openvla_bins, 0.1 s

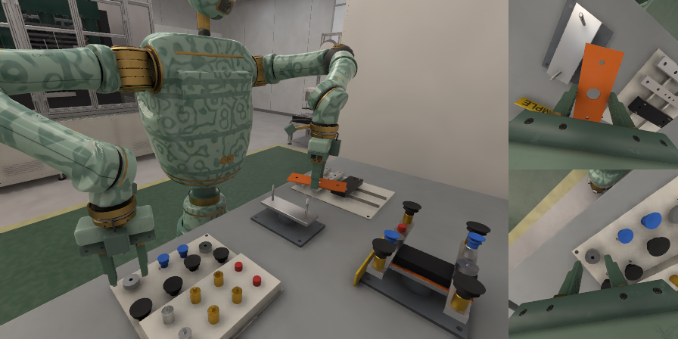R -233 190 451, -1 93 38, 91 -14 39, 41. L 171 27 659, -2 92 38, 41 -34 84, 55. Base. Camera 393, 2 -92 -38

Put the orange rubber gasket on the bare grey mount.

128 128 128 128 128 128 95 118 128 123 128 142 134 107 128 128 128
